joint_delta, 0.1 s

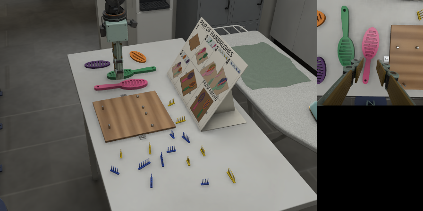R joints -1 43 96 0 41 8, 849 15 968, 1 0 -100, -13 -99 0, 44. Torso joints 153. Base. Camera 571 -1287 1779, 27 75 -60, 95 -32 1

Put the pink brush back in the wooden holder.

R493496533501476507500 B500500500
